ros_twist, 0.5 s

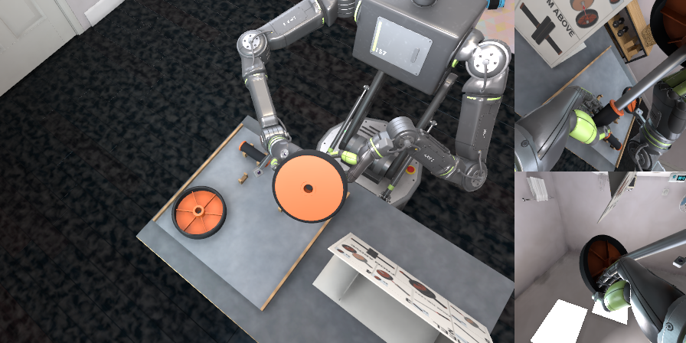R 635 -15 340, 57 10 82, -2 99 -11, 3, tips 15 36 124, 20 53 124, 4 53 125, -13 55 120, -28 53 108. L 492 19 179, 37 -90 -23, -66 -42 62, 26, tips 15 -26 124, 20 -66 125, 4 -67 125, -13 -65 121, -28 -63 109. Base. Camera 941 250 1156, -30 -34 -89, -62 78 -8

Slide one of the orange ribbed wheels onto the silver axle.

right_twist: {linear: {x: -0.016, y: -0.005, z: -0.019}, angular: {x: 0.00, y: 0.00, z: 0.00}}
right_gripper: {position: 0.000}
right_thumb: {thumb_x: 0.000, thumb_y: 0.000, thumb_z: 0.000}
right_index: {index_x: 0.000, index_y: 0.000, index_z: 0.000}
right_middle: {middle_x: 0.000, middle_y: 0.000, middle_z: 0.000}
right_ring: {ring_x: 0.000, ring_y: 0.000, ring_z: 0.000}
right_little: {little_x: 0.000, little_y: 0.000, little_z: 0.000}
left_twist: {linear: {x: 0.000, y: 0.000, z: 0.000}, angular: {x: 0.00, y: 0.00, z: 0.00}}
left_gripper: {position: 0.011}
left_thumb: {thumb_x: 0.000, thumb_y: 0.000, thumb_z: 0.000}
left_index: {index_x: 0.000, index_y: 0.000, index_z: 0.000}
left_middle: {middle_x: 0.000, middle_y: 0.000, middle_z: 0.000}
left_ring: {ring_x: 0.000, ring_y: 0.000, ring_z: 0.000}
left_little: {little_x: 0.000, little_y: 0.000, little_z: 0.000}
cmd_vel: {linear: {x: 0.000, y: 0.000}, angular: {z: 0.000}}
